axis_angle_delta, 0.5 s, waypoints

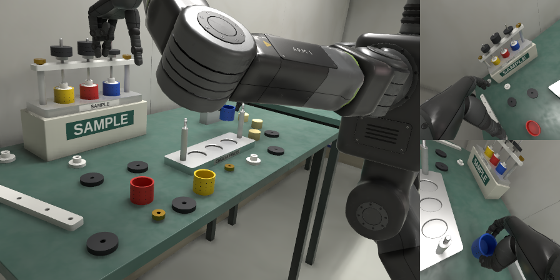R 554 -155 956, 0 0 -100, 78 62 0, 47, tips 15 13 124, 24 75 125, 6 75 125, -10 42 56, -22 42 51. L 471 389 1172, 0 0 -100, -100 0 0, 96, tips 15 12 123, 23 -106 124, 6 -106 125, -10 -40 66, -22 -39 60. Base. Camera -121 855 1272, 55 -76 -35, -78 -61 9

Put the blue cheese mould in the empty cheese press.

right position: -4.9 10.1 0.0; rotation: -0.19 0.12 0.98 1.6; gripper: 3.2; thumb: 0.0 1.5 -0.2; index: -0.1 -0.8 -0.1; middle: 0.0 -0.8 -0.2; ring: 0.0 0.0 0.0; little: 0.1 -0.1 0.0
left position: 0.0 0.0 0.0; rotation: 0.70 -0.71 0.00 0.1; thumb: 0.0 0.0 0.0; index: 0.0 0.0 0.0; middle: 0.0 0.0 0.0; ring: 0.0 0.0 0.0; little: 0.0 0.1 0.0
base: 0.0 0.0 0.0
